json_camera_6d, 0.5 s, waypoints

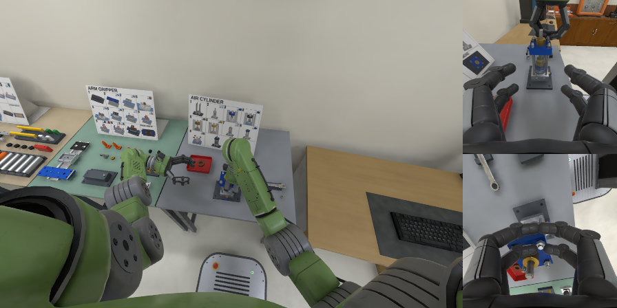R 17 136 745, 0 59 81, -40 74 -54, 0, tips 18 -7 130, 18 5 130, -18 13 130, -18 -11 130. L -193 82 774, 96 26 13, -14 80 -58, 72, tips 18 44 147, 18 -44 147, -18 -43 147, -18 44 146. Base. Camera 835, 0 -59 -81
{"right": {"position": [0.017, 0.136, 0.745], "rotation": [0.918, 0.321, -0.232, -0.396, 0.745, -0.538], "gripper": 0.000, "thumb": [0.018, -0.007, 0.130], "index": [0.018, 0.005, 0.130], "middle": [-0.018, 0.013, 0.130], "ring": [-0.018, -0.011, 0.130]}, "left": {"position": [-0.193, 0.082, 0.774], "rotation": [0.254, -0.536, -0.805, -0.144, 0.802, -0.580], "gripper": 0.072, "thumb": [0.018, 0.044, 0.147], "index": [0.018, -0.044, 0.147], "middle": [-0.018, -0.043, 0.147], "ring": [-0.018, 0.044, 0.146]}, "base": [0.000, 0.000, 0.000]}

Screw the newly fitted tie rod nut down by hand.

{"right": {"position": [0.009, 0.145, 0.741], "rotation": [0.462, 0.719, -0.519, -0.887, 0.376, -0.269], "gripper": 0.001, "thumb": [0.018, -0.002, 0.127], "index": [0.018, -0.003, 0.125], "middle": [-0.018, 0.001, 0.125], "ring": [-0.018, -0.001, 0.125]}, "left": {"position": [-0.193, 0.082, 0.774], "rotation": [0.254, -0.536, -0.805, -0.144, 0.802, -0.580], "gripper": 0.072, "thumb": [0.018, 0.044, 0.147], "index": [0.018, -0.044, 0.147], "middle": [-0.018, -0.044, 0.147], "ring": [-0.018, 0.044, 0.147]}, "base": [0.000, 0.000, 0.000]}
